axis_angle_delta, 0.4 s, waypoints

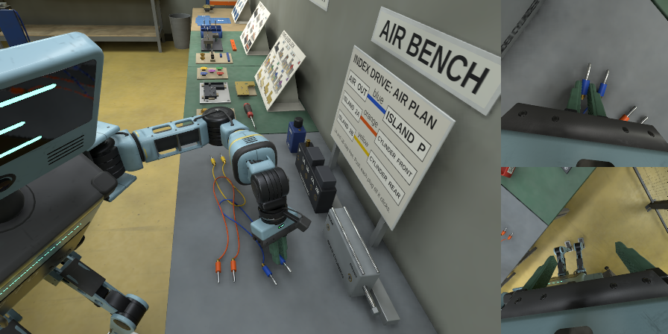R 426 -259 377, 0 0 -100, 0 -100 0, 110. L 583 282 36, 28 -17 -94, -52 -85 0, 13. Base. Camera 653 -137 672, -28 72 -64, 92 39 4

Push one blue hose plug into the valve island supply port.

right position: 0.0 0.0 0.0
left position: -2.4 5.4 4.3; rotation: 0.01 -0.01 1.00 12.5; gripper: 0.0
base: 0.0 0.0 0.0
